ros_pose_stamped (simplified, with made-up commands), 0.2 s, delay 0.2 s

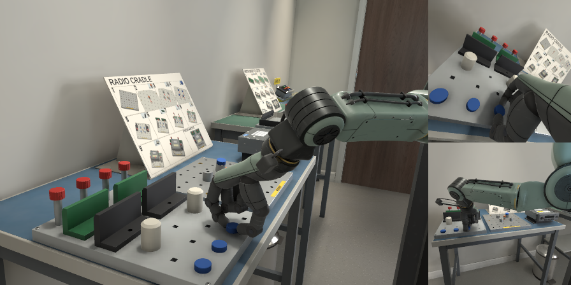R 435 -116 845, 0 0 -100, 34 -94 0, 9, tips 22 36 128, 24 75 130, 8 53 77, -13 50 70. Base. Camera 737 384 1157, -44 -87 -24, -90 44 5
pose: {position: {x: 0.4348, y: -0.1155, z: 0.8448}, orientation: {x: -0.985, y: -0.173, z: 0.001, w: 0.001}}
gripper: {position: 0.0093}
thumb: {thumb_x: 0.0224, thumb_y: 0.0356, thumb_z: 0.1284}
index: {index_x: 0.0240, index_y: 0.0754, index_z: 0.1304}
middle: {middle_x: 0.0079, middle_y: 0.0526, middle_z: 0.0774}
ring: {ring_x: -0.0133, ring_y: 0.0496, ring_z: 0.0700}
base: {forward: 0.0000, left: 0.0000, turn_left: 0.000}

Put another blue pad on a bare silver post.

pose: {position: {x: 0.4108, y: -0.1487, z: 0.8762}, orientation: {x: -0.984, y: -0.173, z: 0.024, w: 0.018}}
gripper: {position: 0.0000}
thumb: {thumb_x: 0.0224, thumb_y: 0.0390, thumb_z: 0.1271}
index: {index_x: 0.0241, index_y: 0.0720, index_z: 0.1289}
middle: {middle_x: 0.0079, middle_y: 0.0531, middle_z: 0.0765}
ring: {ring_x: -0.0133, ring_y: 0.0523, ring_z: 0.0674}
